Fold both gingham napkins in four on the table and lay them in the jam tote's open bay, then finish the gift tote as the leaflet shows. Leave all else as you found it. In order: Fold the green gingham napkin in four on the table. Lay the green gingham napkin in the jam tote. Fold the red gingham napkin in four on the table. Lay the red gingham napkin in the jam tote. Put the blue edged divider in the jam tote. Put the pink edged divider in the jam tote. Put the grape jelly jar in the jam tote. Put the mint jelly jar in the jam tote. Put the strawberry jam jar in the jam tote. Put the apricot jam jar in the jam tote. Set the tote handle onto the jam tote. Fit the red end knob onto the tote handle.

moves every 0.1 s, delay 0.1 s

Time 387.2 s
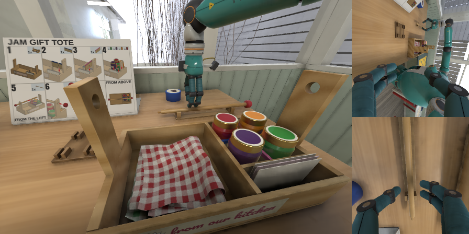C530 R516541351500600500517500402037t500472645i512527646m488527646e568471298 L377491269585550513550414508057t500538646i512464647m488464646e364460196 E490530

R499511501t500501501i500499501m500499501
R500511501t500503500i500497500m500497500
R500511500t500499501i500501501m500501501
R500508500i500501500m500501500
R500505500i500501500m500501500
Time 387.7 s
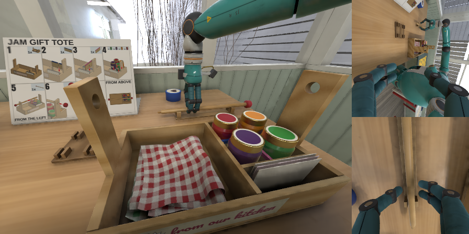C530 R516547352500600500517500402033t500474645i512525647m488525647e566475298 L377491269585550513550414508057t500538646i512464647m488464646e364460196 E490530

hold
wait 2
Rt500505500i500495500m500495500
hold
Rt500505500i500495500m500495500
Rt500505500i500495500m500495500
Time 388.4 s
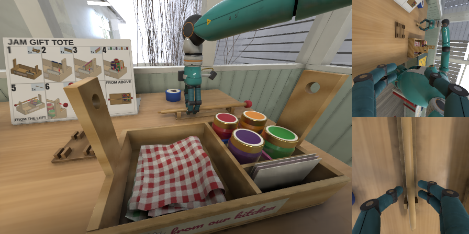C530 R516548352500600500517500402028t500477646i512522647m488522647e566475298 L377491268585550513550414508057t500538646i512464647m488464646e364460196 E490530

Rt500505500i500495500m500495500
Rt500505500i500495500m500495500
Rt500505500i500495500m500495500
Rt500505500i500495500m500495500
Rt500501500i500498500m500498500
